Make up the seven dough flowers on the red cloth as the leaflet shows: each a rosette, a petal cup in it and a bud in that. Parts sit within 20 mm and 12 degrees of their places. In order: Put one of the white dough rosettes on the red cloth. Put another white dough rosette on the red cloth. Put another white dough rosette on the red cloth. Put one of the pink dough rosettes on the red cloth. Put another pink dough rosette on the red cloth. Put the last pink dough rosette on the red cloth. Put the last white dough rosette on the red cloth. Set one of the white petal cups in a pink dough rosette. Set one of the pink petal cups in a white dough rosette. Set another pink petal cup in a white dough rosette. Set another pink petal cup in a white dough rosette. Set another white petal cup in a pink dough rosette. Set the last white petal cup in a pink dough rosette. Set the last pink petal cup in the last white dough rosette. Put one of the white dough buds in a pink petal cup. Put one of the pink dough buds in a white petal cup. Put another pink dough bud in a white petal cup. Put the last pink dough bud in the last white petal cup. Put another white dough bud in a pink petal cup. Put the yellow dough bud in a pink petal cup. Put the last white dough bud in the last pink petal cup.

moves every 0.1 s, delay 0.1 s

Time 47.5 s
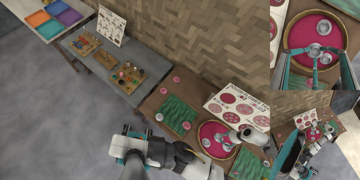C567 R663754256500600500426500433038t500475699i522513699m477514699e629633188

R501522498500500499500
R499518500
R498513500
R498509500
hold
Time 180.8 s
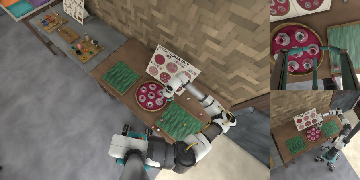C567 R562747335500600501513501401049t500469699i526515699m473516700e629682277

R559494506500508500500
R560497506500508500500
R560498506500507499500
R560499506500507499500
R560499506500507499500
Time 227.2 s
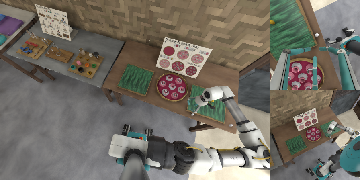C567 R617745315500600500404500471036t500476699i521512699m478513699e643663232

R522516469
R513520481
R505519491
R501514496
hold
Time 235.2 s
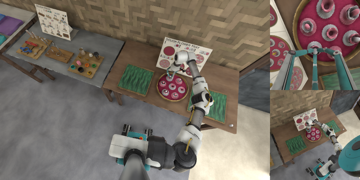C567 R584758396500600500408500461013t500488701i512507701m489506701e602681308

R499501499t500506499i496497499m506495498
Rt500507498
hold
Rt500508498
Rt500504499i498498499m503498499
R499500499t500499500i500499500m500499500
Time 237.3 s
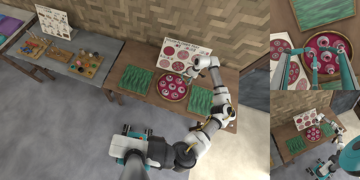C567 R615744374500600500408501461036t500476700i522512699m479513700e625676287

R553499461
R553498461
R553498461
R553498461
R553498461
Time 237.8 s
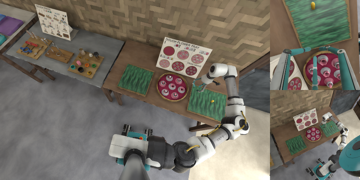C567 R638745358500600500408500461036t500476700i522512699m479513700e634673270

R553498462
R553498461
R553499462500500500500
R551500463
R544504467
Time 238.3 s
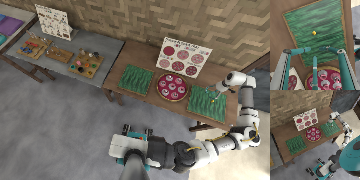C567 R662745342500600500408500461036t500476700i522512699m479513700e640670256

R534509474
R522513482
R511515491
R503511496
hold
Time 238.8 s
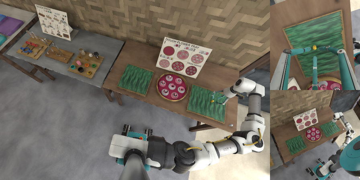C567 R674750334500600500408500461036t500476700i522512699m479513700e641669250

hold
R498499499
hold
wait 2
R499506500t500502500i497499500m503498500
R499514501t500504499i495497499m505497499
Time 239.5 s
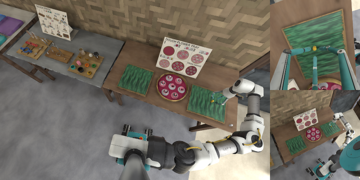C567 R674751334500600500408500461036t500476700i521512699m479513700e641670250

R499520501t500502500i498499500m502499500
R498521501
R498518499500500500500
R498514499
R499507499
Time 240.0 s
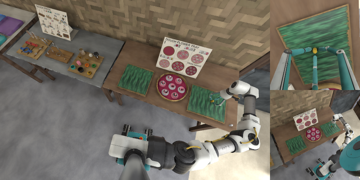C567 R674759334500600500408500461031t500478700i519511699m481511700e640673251

hold
hold
hold
Rt500502501i497498501m503498501
hold
Rt500502501
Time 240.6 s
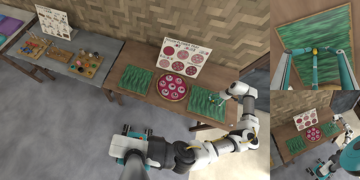C567 R674761334500600500408500461028t500479700i518510700m482510700e640674252

Rt500504500i496498500m504498500
Rt500504500i496498500m504498500
Rt500505500i496498500m504497500
Rt500505500i496498500m504497500
Rt500505500i495498500m505497500
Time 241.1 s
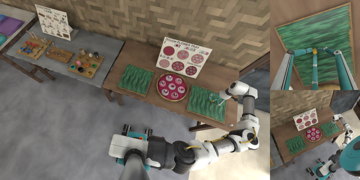C567 R674761334500600500408500461016t500485701i512507700m488507701e640674252

Rt500506499i495497499m506497499
Rt500507498i495497499m507496498
Rt500508498i493496498
Rt500508497i493495497m507496497
Rt500508497
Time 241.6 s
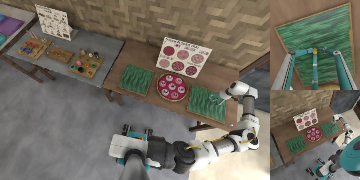C567 R674761334500600500408500461013t500488701i511507701m489507701e640674252

Rt500508497m507495497
R498494499
R498484499
R499474499
R499466499
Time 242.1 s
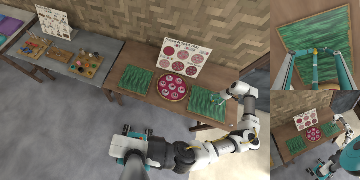C567 R674759334500600500408500461013t500488700i511507701m489507701e640673251

R499470499
R498480499
hold
hold
hold
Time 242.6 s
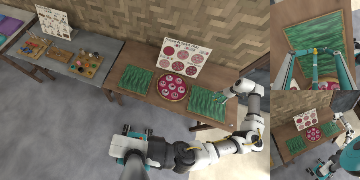C567 R674750334500600500408500461013t500488700i511507701m489507701e641670250

hold
R492490503
R483483507500501500500
R468481513
R456486518
R447492523500501500500
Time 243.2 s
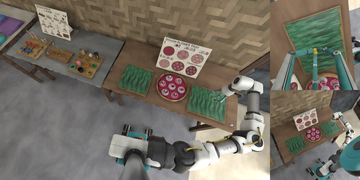C567 R667746337500600500408500462013t500488700i511507701m489507701e640669251

R443496525
R442498525
R442498524500501501500
R442498524500502501500
R442498524
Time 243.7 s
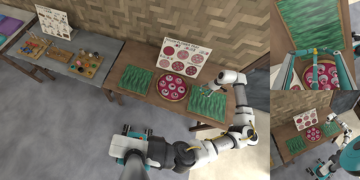C567 R644744348500600500407500463013t500489700i511507701m489507701e639672257

R442498525
R442498525500501500500
R443499524
R442499524500501500500
R443499524500501500500e483505533
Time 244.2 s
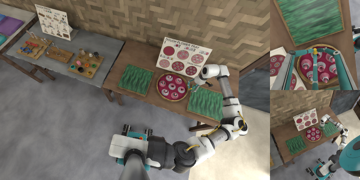C567 R619744358500600500406500465013t500489700i511507701m489507701e634675269

R442498525500501500500
R443498525500502500500
R444500523
R452502520
R462506515501501500500
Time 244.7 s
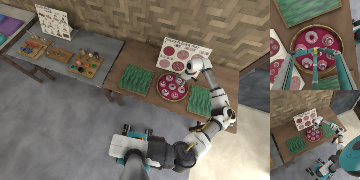C567 R596745369500600499406499467013t500489700i511507701m489507701e626678284

R477510509
R489512503
R497509500
hold
hold
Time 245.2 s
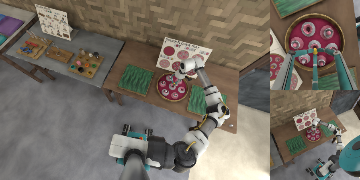C567 R588749372500600500405500467013t500489700i511507701m489507701e621681289

hold
R499506500
R499514500500500499500
R498521500
R498522500
R498519499
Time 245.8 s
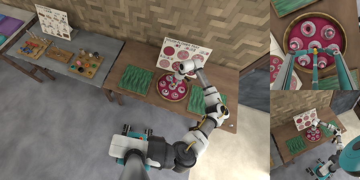C567 R589753373500600500405500467013t500489700i511507701m489507701e621682289

R499513499
hold
R499502499
Rt500505499m504497498
Ri494496498
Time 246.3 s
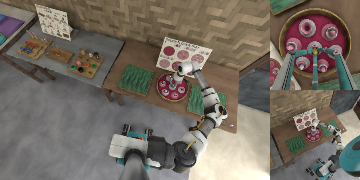C567 R588759373500600500405500467012t500489700i511507701m489507701e620685289

Rt500505500i495496498
Rt500506499m505497499
Rt500503499i498498499m503498499
R499500499t500500499i500499500m500499500
Rt500498500i501500500m499500500
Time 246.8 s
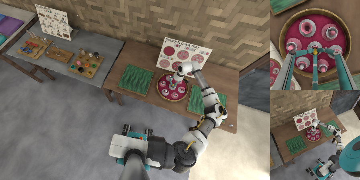C567 R589759373500600500405500467013t500488701i511507701m488508701e620685289

Rt500498500i501501500m498501500
R499495499t500498500i502501500m498501500
R499488499t500497500i503502500m497502500
R502477497t500492499i507504499m493504499
R507466493t500490499i509504499m491505499
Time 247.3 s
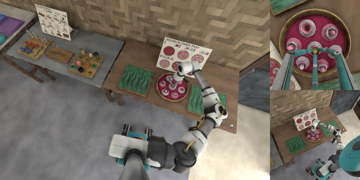C567 R588758373500600500405500467019t500485701i514508701m486509701e620684289

R517463484i506503499m494503499
R531468473
R543479463
R550488458t500501500
R551495456
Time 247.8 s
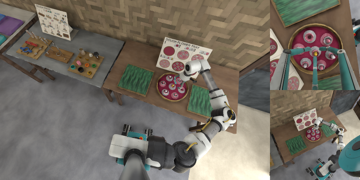C567 R598745365501600501405501467037t500475700i521512700m479513700e628678281

R551497456
R552498456
R552498456
R552498456
R551498456
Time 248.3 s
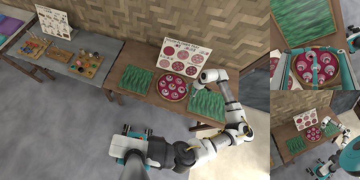C567 R621744347500600500405501467036t500476700i521512700m479513700e638673259

R551498456
R551498457
R552498456
R552498457
R552498456
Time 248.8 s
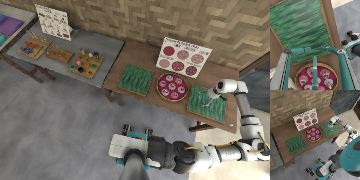C567 R643744329500600500405500467036t500476700i521512700m479513700e643666239

R552498456
R552498456
R552498456
R551497456
R551498456
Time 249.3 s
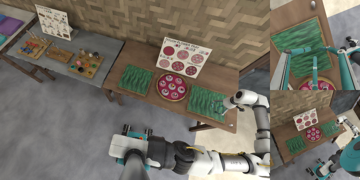C567 R666744310500600500405500467036t500476700i521512700m479513700e643657224

R551498456
R552498456
R551499457
R548502459
R541508465
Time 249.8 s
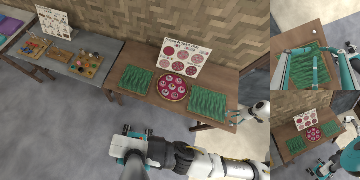C567 R689744292500600500405500467036t500476700i521512700m479513700e642651217

R529516474
R517520485
R507519492
R502513497
hold
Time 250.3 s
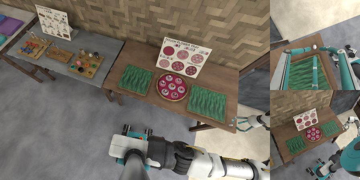C567 R701751282500600500405500467036t500476700i521512700m479513700e642652218

R498502499
hold
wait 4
R498498500
hold
hold
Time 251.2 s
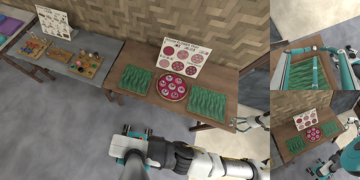C567 R701753281500600500405500467036t500476700i521512700m479513700e642653218

R498506501t500503499i498499499m502498499
R498514501t500507498i492496498m507495498
R498521501t500502500i499499500m501499500
R498522500t500504499i495497499m505497499
R498519499t500497501i503501501m498502501
R498515499500500500500m499501501
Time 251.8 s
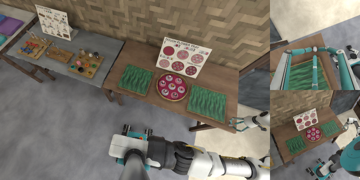C567 R701759282500600500405500467027t500480699i517510699m482510699e642655220

hold
R499503499
hold
hold
hold
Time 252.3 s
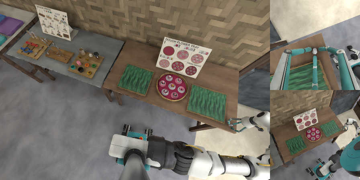C567 R701764282500600500405500467031t500478699i519511699m481511700e642657221

Rt500502501i497499501m503498501
hold
Rt500502501
Rt500503501i497498501m504498500
Rt500504501i497498501m504498500
Rt500504500i497498500m504498500
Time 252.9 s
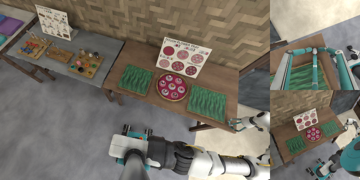C567 R701764282500600500405500467023t500481701i515509701m486508700e642657221

Rt500506499i495497499m504497499
Rt500506499i495497499m505497499
Rt500506499m505497499
Rt500506499i496497500
Rt500507498i495497499
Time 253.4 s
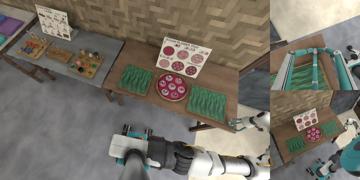C567 R701764282500600500405500467014t500487701i512507701m489507701e642657221

Rt500508498i495496499m504496499
Ri493495498
Rt500508497i494494497m505494498
R498493500t500508497m506493497
R498484500
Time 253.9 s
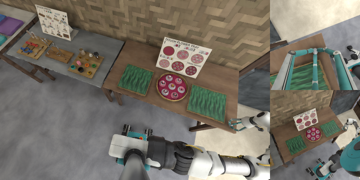C567 R701764282500600500405500467013t500488701i512507701m489507701e642657221

R498473499
R498467499
R498470499
R499481499
R499491499
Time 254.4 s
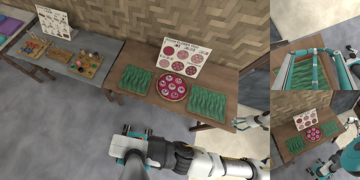C567 R701753282500600500405500467013t500488700i512507701m489506701e642653219

hold
hold
hold
R495488503500502500500
R489478508500503500500
R478474518500503500500
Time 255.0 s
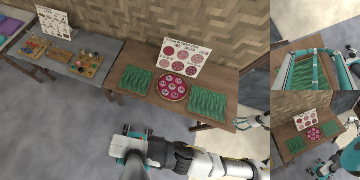C567 R700751283500600500405500468013t500488700i512507701m489506701e642653218

R465479528500503500500
R456487538500504500500
R450494543500504500500
R448497545500504500500
R447498546500503501500
